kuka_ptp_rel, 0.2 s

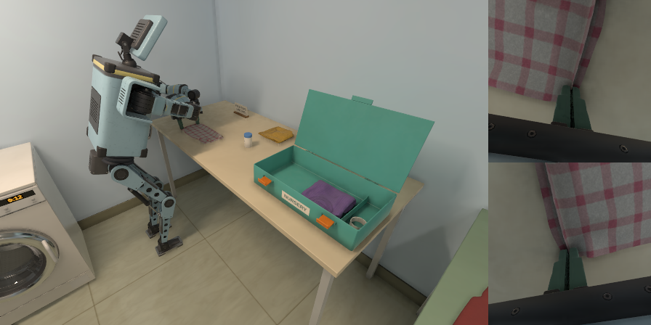R joints 84 -12 -90 81 57 -98 89, 363 132 818, 9 -12 -99, 5 -99 13, 2. L joints 87 33 -81 90 77 -81 -121, 497 139 814, -7 -13 -99, -6 99 -13, 2. Torso joints 443. Base. Camera -242 -1431 1547, 50 67 -55, 79 -61 -2

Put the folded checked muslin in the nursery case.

R: PTP_REL {A1 0.17, A2 0.85, A3 0.54, A4 1.72, A5 -0.08, A6 0.03, A7 0.52}
R: GRIP(0.9)
L: PTP_REL {A1 0.88, A2 -0.56, A3 -0.10, A4 -0.18, A5 0.33, A6 -1.44, A7 0.05}
L: GRIP(0.1)
